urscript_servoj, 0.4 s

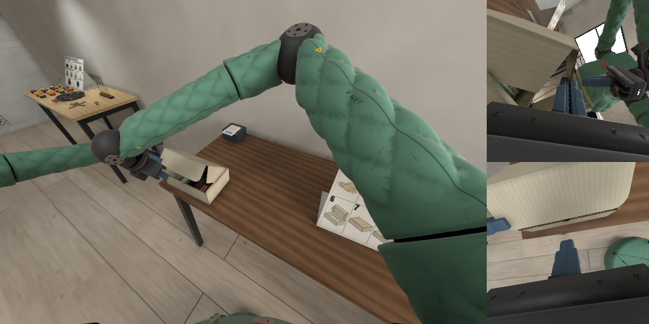R joints 108 -9 -106 105 -94 86 -40, 557 294 182, 38 -19 -91, -46 -89 0, 0. L joints 82 65 -104 91 -5 90 -62, 668 361 160, -46 -89 0, -57 30 77, 2. Torso joints 653. Base. Head 0 41. Camera 147 8 619, 74 0 -67, 0 -100 1
servoj([1.8854, -0.1493, -1.8529, 1.8257, -1.6488, 1.5056, -0.7044]) # right
rq_move(255) # right
servoj([1.4284, 1.1360, -1.8198, 1.5892, -0.0854, 1.5742, -1.0814]) # left
rq_move(251) # left
set_torso([0.653])
set_base([0.000, 0.000, 0.0000])
set_head([-0.0002, 0.7209])

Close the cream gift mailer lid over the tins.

servoj([1.8738, -0.1391, -1.8570, 1.8175, -1.6475, 1.4962, -0.7227]) # right
servoj([1.4061, 1.1342, -1.8000, 1.5835, -0.0974, 1.5737, -1.1681]) # left
rq_move(255) # left
